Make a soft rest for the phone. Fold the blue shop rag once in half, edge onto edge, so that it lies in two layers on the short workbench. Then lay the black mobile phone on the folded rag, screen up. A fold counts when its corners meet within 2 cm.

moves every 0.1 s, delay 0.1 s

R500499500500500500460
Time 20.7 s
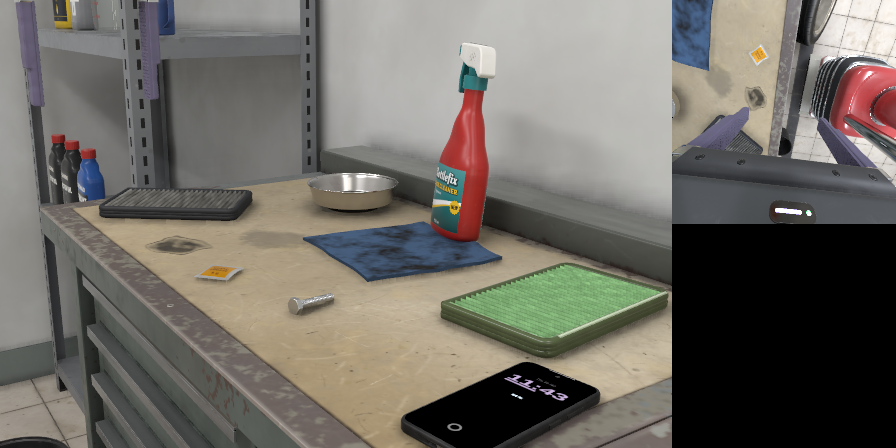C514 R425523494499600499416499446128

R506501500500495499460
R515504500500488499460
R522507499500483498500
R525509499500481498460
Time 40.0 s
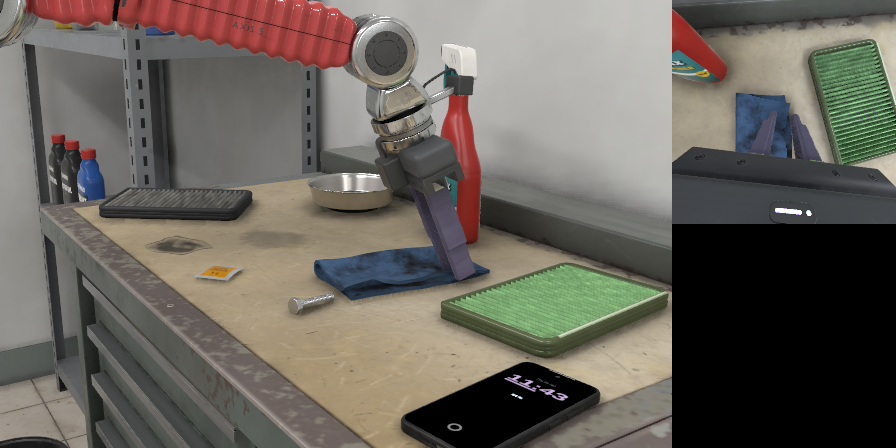C514 R536572478536593511530500405028

R500500500500500500490
R500500500500500500490
R500500500500500500490
R500500500500500500490
R500499500500500500491
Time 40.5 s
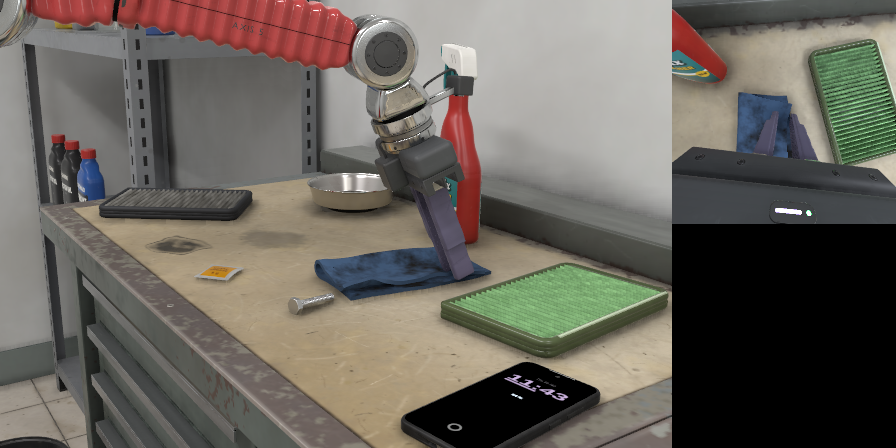C514 R536572478536593511530500405018

R500499500499500500492
R500500500499500500495
R500500500
hold
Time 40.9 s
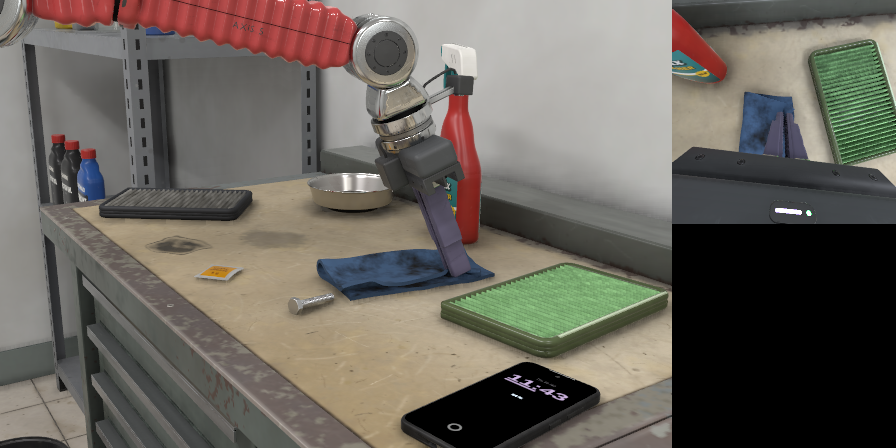C514 R536572478536593511530500405004

hold
hold
R500500500500500500490
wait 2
R501492502
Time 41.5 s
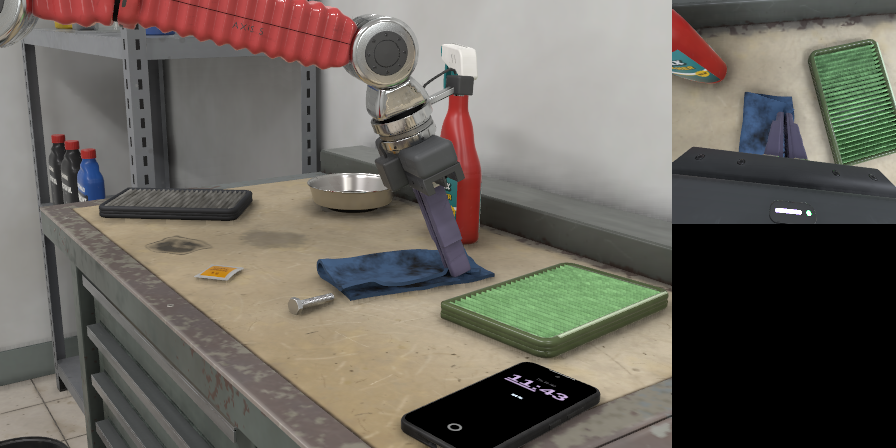C514 R536572478536593511530500405004

R501484504
R504481506
R506485507
R505492505
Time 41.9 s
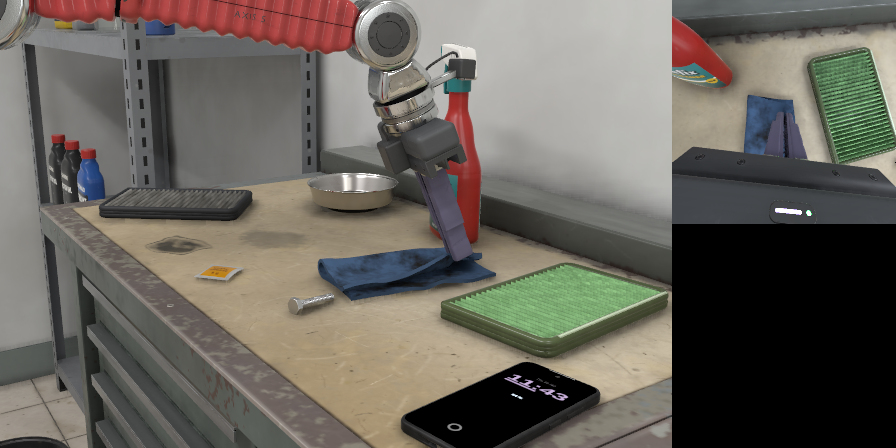C514 R537567479536593511530500405004

hold
R501498500
hold
hold
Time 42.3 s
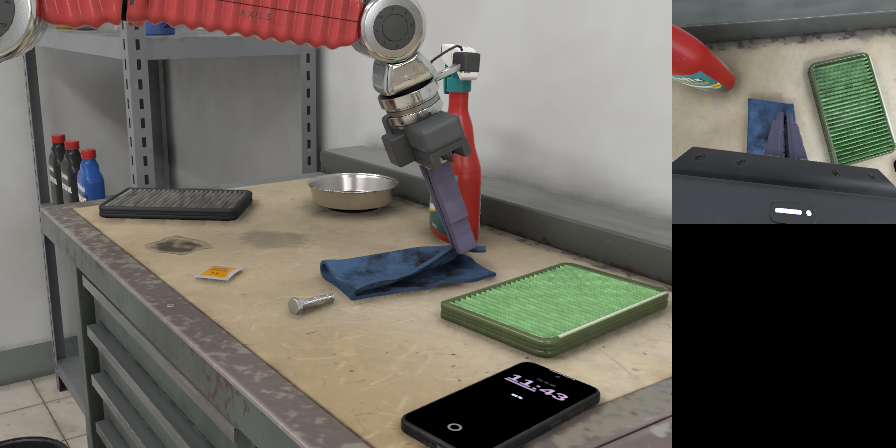C514 R538566480536593511530500405004

hold
R500500499
R502504497
R503509495
R503511496
R502510497
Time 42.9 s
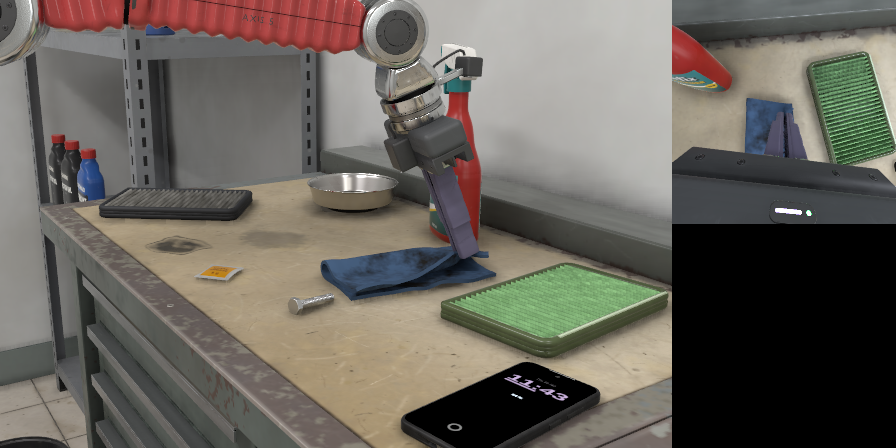C514 R539568479535593511530500405004

R501506499
hold
hold
R500499500500500500518
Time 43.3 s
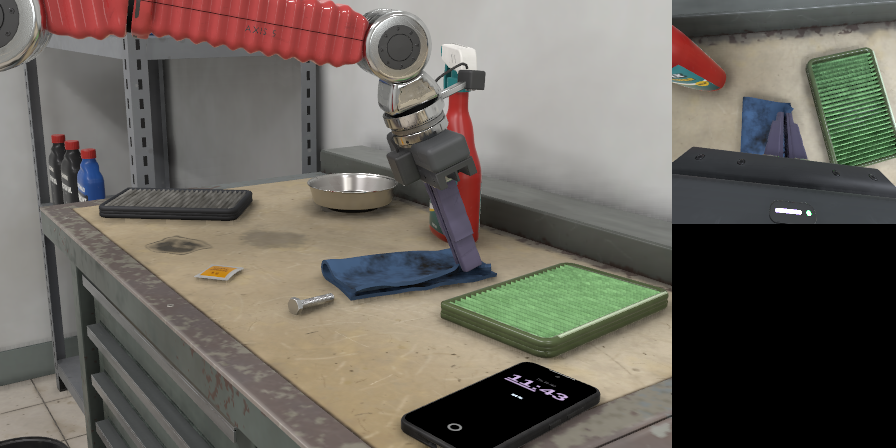C514 R540571478536593511530500405004

hold
hold
hold
hold
hold
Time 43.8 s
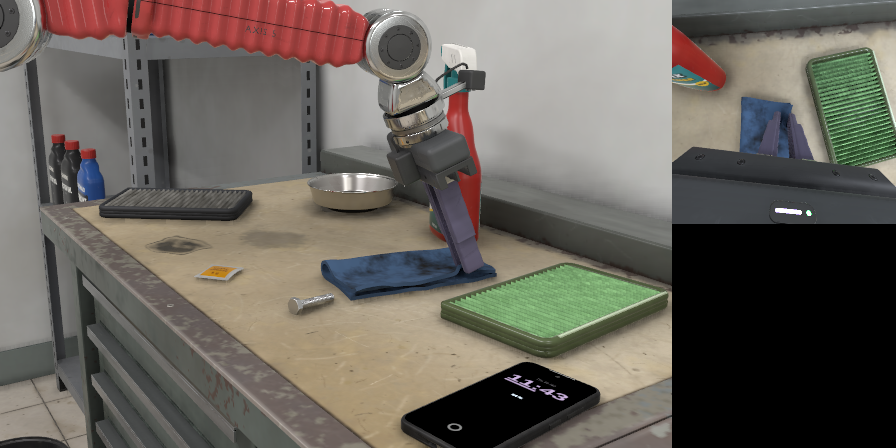C514 R540571478536593511530500405019

R499498500
R499490498
R498481496500500500540
R496476491500500500540
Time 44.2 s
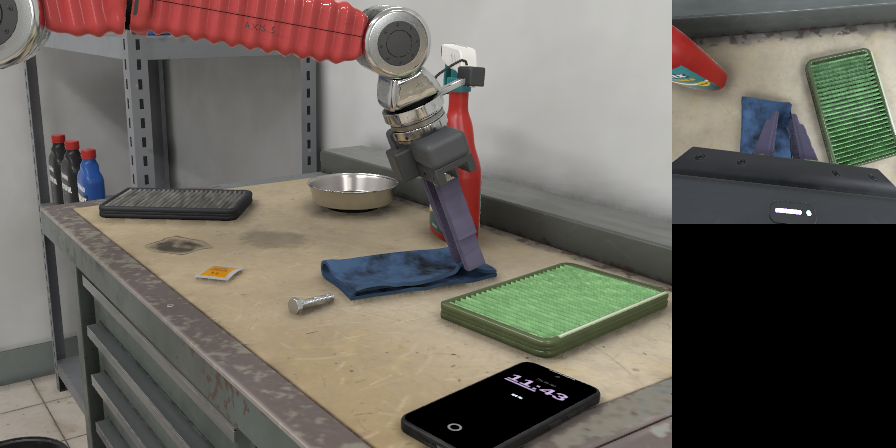C514 R539569478536593511530500405022

R493476485499499501540
R488479474499497503540
R483483465498495505540
R480485458498494506540
